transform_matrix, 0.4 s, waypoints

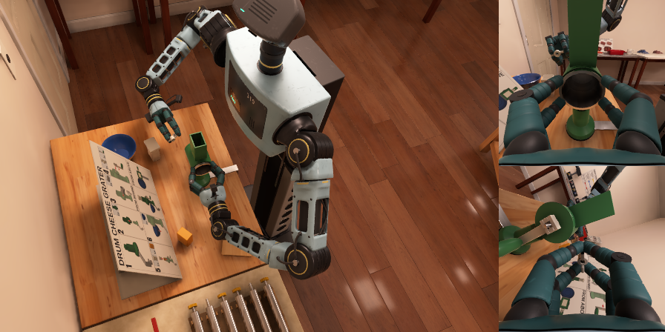R 284 -159 178, 3 100 -6, 33 5 94, 0, tips 19 -3 130, 19 7 131, -19 9 131, -19 -6 131. L 247 -10 141, -17 -99 0, -99 17 2, 50, tips 19 33 130, 19 -33 130, -19 -32 131, -19 33 131. Base. Camera 548 602 1301, -33 -41 -85, -86 51 8
right matrix: -0.944 0.330 0.029 0.284 0.047 0.046 0.998 -0.159 0.328 0.943 -0.059 0.178; gripper: 0.000; thumb: 0.019 -0.003 0.130; index: 0.019 0.007 0.131; middle: -0.019 0.009 0.131; ring: -0.019 -0.006 0.131
left matrix: 0.020 -0.986 -0.166 0.247 -0.004 0.166 -0.986 -0.010 1.000 0.021 -0.001 0.141; gripper: 0.050; thumb: 0.019 0.033 0.130; index: 0.019 -0.033 0.130; middle: -0.019 -0.032 0.131; ring: -0.019 0.033 0.131
base: 0.000 0.000 0.000

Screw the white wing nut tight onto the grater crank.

right matrix: -0.495 0.852 0.167 0.216 0.121 -0.123 0.985 -0.178 0.860 0.508 -0.042 0.148; thumb: 0.019 0.017 0.118; index: 0.019 -0.023 0.111; middle: -0.019 -0.022 0.111; ring: -0.019 0.026 0.109
left matrix: 0.020 -0.986 -0.165 0.247 -0.003 0.165 -0.986 -0.011 1.000 0.020 0.000 0.141; gripper: 0.035; thumb: 0.019 0.013 0.125; index: 0.026 -0.001 0.120; middle: -0.012 0.000 0.120; ring: -0.012 0.000 0.120
